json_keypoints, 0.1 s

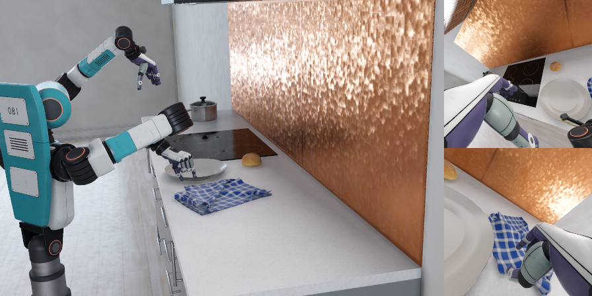R 522 -253 962, 7 -24 -97, 23 -94 25, 21, tips 14 19 122, 15 75 123, 6 36 87, -8 31 78, -18 32 70. L 561 -54 1314, 0 0 -100, -100 0 0, 93, tips 15 10 122, 21 -103 119, 4 -105 123, -13 -106 119, -28 -102 98. Camera -1073 -1524 1615, 79 55 -26, 56 -83 -5
{"right": {"points": [514.1, -224.1, 1078.5, 517.3, -233.5, 957.2, 526.9, -272.4, 967.5], "thumb": [14.5, 19.2, 121.8], "index": [15.0, 75.1, 123.3], "middle": [6.4, 36.0, 87.0], "ring": [-8.4, 31.0, 78.0], "little": [-18.4, 32.3, 70.4]}, "left": {"points": [560.7, -53.8, 1434.1, 504.0, -53.8, 1314.1, 617.1, -53.7, 1314.0], "thumb": [15.0, 9.7, 122.0], "index": [21.2, -103.4, 119.1], "middle": [4.0, -104.9, 122.9], "ring": [-12.5, -105.6, 119.4], "little": [-28.4, -101.5, 98.4]}}

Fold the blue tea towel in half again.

{"right": {"points": [507.8, -207.8, 1064.3, 514.8, -226.9, 944.3, 526.8, -264.1, 958.1], "thumb": [14.7, 19.1, 122.6], "index": [15.0, 75.4, 123.3], "middle": [5.9, 36.1, 86.8], "ring": [-8.5, 30.8, 77.1], "little": [-18.3, 32.9, 70.3]}, "left": {"points": [560.5, -54.2, 1434.1, 503.8, -54.2, 1314.2, 616.9, -54.1, 1314.1]}}
